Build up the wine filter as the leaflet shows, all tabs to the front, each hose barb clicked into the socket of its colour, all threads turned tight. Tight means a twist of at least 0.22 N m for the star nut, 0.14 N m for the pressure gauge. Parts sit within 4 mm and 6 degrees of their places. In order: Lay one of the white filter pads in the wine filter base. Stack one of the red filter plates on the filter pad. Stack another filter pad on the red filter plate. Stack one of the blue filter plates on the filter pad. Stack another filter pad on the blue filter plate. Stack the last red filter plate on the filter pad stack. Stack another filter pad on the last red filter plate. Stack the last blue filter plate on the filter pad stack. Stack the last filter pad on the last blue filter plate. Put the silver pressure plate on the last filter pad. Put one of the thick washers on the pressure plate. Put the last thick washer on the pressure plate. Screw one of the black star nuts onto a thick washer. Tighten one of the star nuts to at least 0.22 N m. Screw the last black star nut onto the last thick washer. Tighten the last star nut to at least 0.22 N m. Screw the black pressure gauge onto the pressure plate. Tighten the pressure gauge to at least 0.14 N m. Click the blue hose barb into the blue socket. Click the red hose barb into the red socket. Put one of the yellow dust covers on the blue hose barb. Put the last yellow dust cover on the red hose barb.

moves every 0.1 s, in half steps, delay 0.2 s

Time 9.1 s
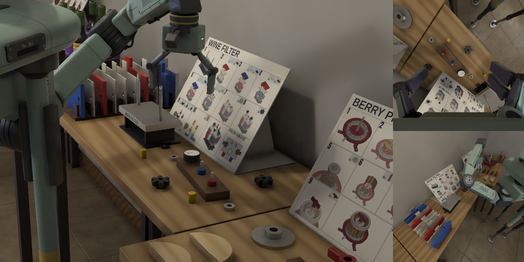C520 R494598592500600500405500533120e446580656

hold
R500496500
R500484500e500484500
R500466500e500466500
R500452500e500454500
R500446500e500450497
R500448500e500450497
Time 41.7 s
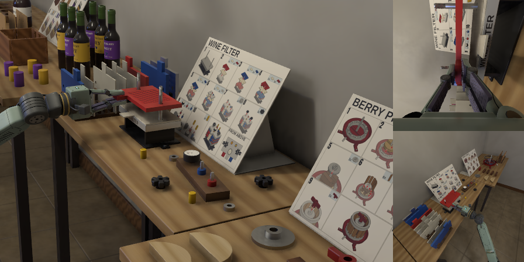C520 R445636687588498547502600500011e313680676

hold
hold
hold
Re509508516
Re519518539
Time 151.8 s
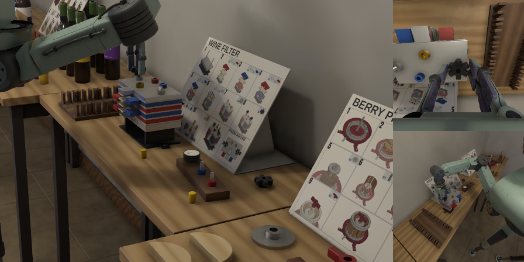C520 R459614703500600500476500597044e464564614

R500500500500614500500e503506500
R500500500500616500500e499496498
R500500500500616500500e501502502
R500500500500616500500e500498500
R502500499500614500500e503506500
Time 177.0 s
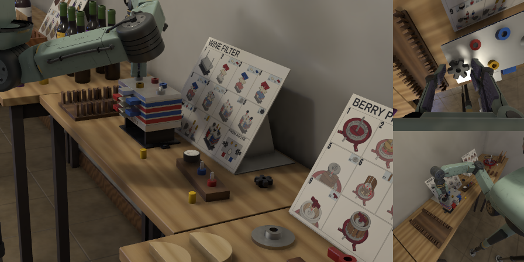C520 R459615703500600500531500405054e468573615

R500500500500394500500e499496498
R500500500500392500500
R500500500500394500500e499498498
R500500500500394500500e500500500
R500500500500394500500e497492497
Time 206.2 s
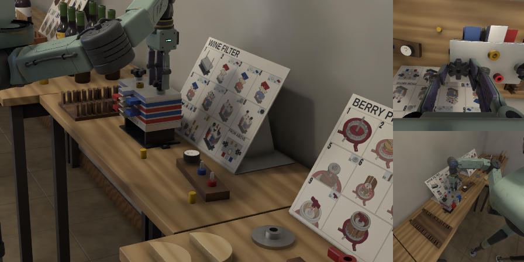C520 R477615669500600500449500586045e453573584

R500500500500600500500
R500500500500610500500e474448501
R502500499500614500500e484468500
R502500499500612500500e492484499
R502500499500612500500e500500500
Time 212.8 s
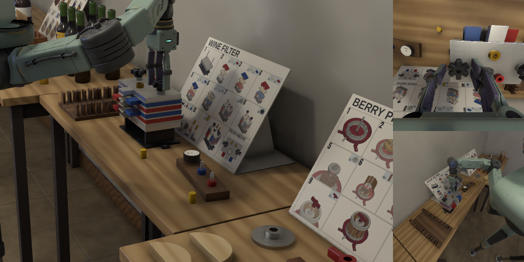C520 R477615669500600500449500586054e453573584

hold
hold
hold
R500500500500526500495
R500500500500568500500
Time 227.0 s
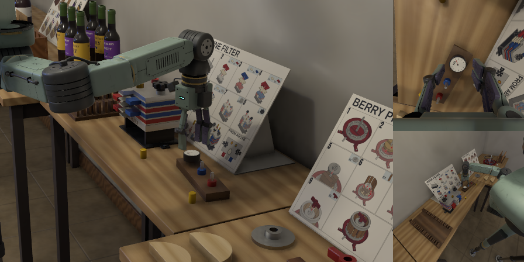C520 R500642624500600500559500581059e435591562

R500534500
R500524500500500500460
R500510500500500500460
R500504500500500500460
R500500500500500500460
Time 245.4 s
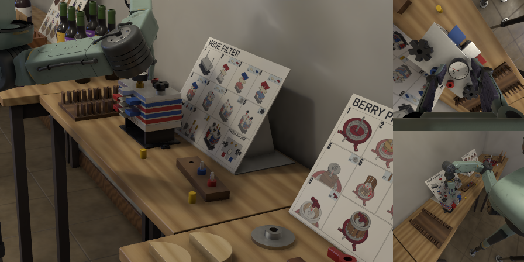C520 R462613683500600500404500527052e462578596

hold
R500500500
hold
hold
hold
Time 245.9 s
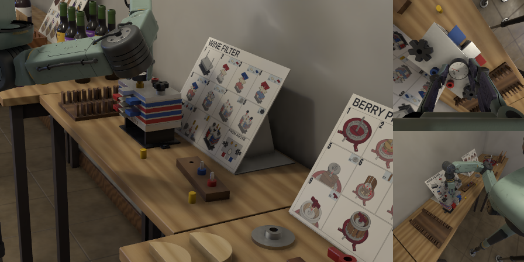C520 R462613683500600500404500527042e462578596

R500500500500524500495
R500500500500568500500
R500500500500602500500e476448487
R500500500500612500500
R500500500500616500500
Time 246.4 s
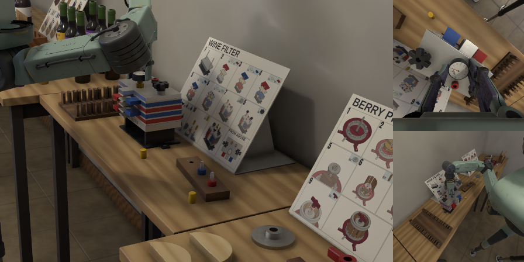C520 R462613683500600500422500563042e460573594

R500500500500614500500e479460497
R500500500500618500500e486472499
R500500500500616500500e498496501
R500500500500616500500e497494503
R500500500500614500500e500498503
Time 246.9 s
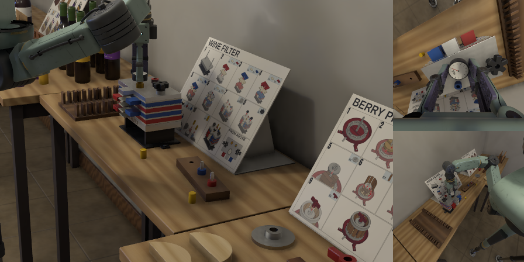C520 R462613683500600500515500599042e455564593

R500500500500616500500e498498501
R500500500500614500500e501500502
R500500500500616500500e504506502
R500500500500616500500e504504502
R500500500500614500500e498498501
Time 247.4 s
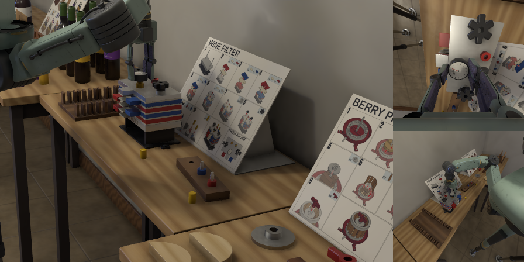C520 R462613683500600500592500539042e455564593

R500500500500616500500e500500500
R500500500501616502500e497496500
R500500500501616502500e500500500
R500500500500614500500e500500500
R500500500500616500500e500500500
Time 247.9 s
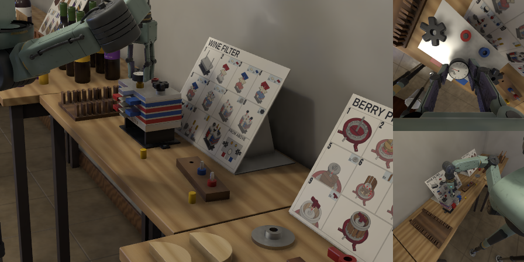C520 R462613683500600500581500442042e455563593

R500500500501616502500e503506500
R500500500501616502500e503506500
R500500500500614500500e499498498
R500500500500616500500e502504499
R500500500500616500500e497498497
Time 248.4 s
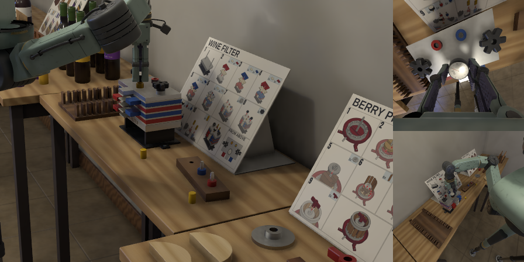C520 R462614683500600500491500400042e455563593

R500500500500616500500e499500498
R500500500500614500500e490484498
R500500500500616500500e487478497
R500500500500592500500e495492497
R500500500500546500500
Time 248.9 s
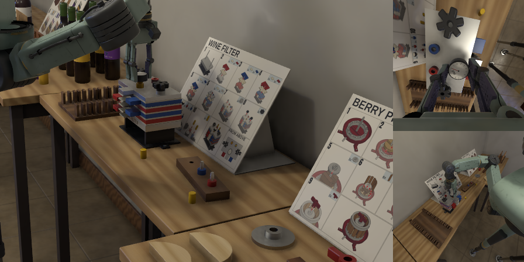C520 R462614683500600500410500456042e454561593

hold
hold
R500500500500500500510
hold
hold
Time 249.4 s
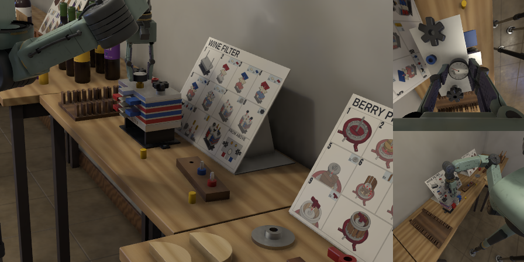C520 R462614683500600500403500475043e454561593

hold
R500500500500492500500
R500500500500454500500
R500500500500412500500e527548504
R500500500500390500500
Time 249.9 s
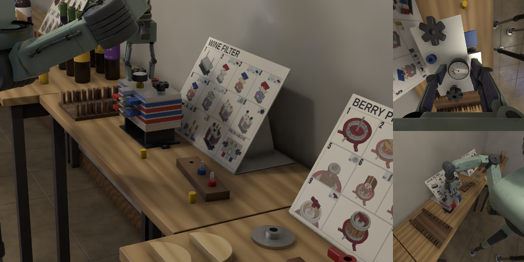C520 R462613683500600500407500463052e455563593

R500500500500384500500
R498500501500384500500e511522504
R500500500500384500500e500500500
R500500500500384500500e500500500
R500500500500384500500e502504499
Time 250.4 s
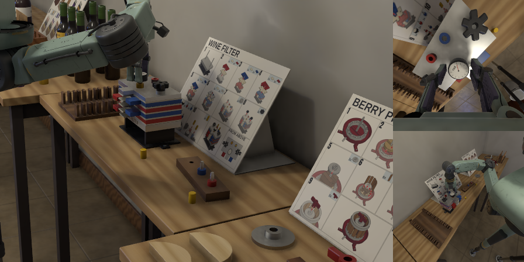C520 R462613683500600500480500402052e459572594

R500500500500386500500e504508502
R500500500500384500500e499496498
R500500500500384500500e499498498
R500500500500386500500e499496498
R500500500500386500500e499498498
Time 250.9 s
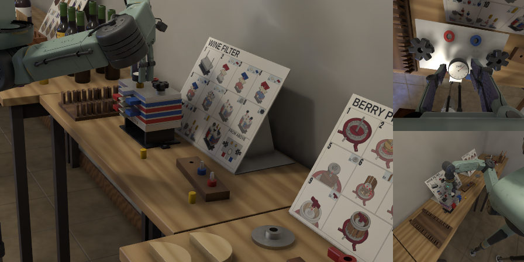C520 R462613683500600500574500433052e459572595

R500500500500386500500e500500500
R500500500500384500500e497496497
R500500500500386500500e503508500
R500500500500384500500e500502500
R500500500500384500500e502504499
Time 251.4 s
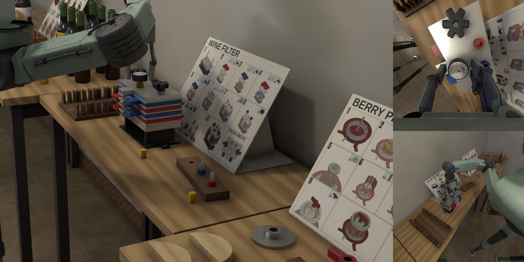C520 R462613683500600500596500528052e459572594

R500500500500386500500e499496498
R500500500500386500500e499498498
R500500500500384500500e500502500
R500500500500386500500e498496501
R500500500500384500500e500498500
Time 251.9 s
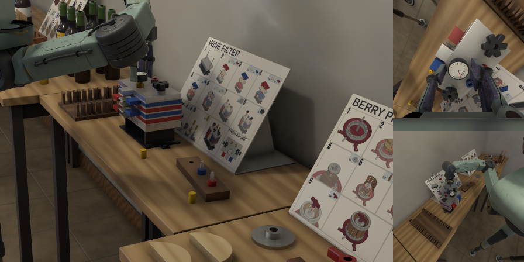C520 R462613683500600500525500597052e459573594

R500500500500386500500e499496498
R500500500500386500500e498496501
R500500500500386500500e501502502
R500500500500384500500
R500500500500390500500
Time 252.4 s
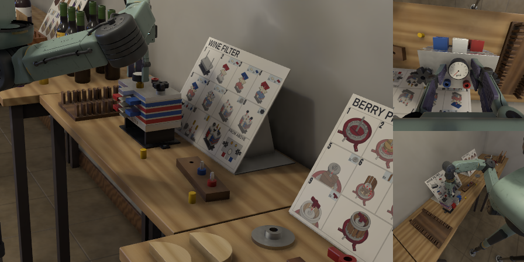C520 R462613683500600500431500572052e459572594

R500502500500428500500
hold
hold
R498500501500500500486
hold
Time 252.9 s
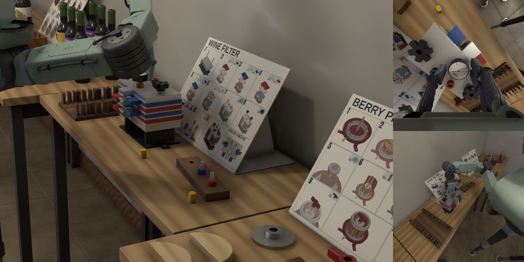C520 R462614682500600500404500528052e462579596

hold
hold
R500500500
hold
R500500500500508500495
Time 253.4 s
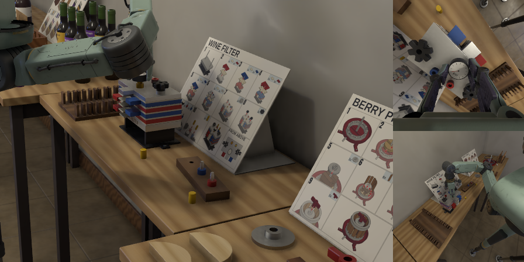C520 R462614683500600500404500528042e462578596

R500500500500546500500e488474492
R500500500500588500500
R500500500500610500500
R500500500500612500500
R500500500500618500500
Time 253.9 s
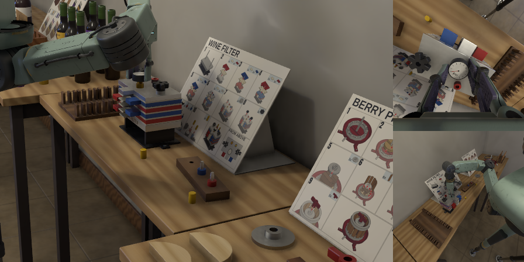C520 R462614683500600500429500571042e459572594

R500500500500616500500e483468496
R500500500500614500500e492484499
R500500500500614500500e497494500
R500500500500614500500e500500500
R500500500500616500500e497496500
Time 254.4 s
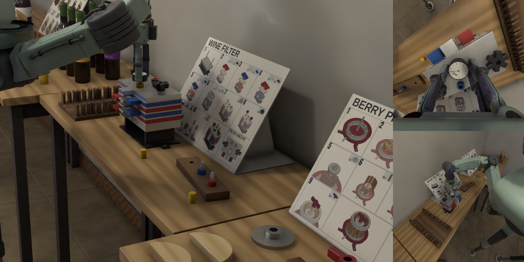C520 R462614683500600500524500597042e455564593

R500500500500616500500e501502502
R500500500500616500500e498496501
R500500500500614500500e500498500
R500500500500616500500e504508502
R500500500500616500500e503504500
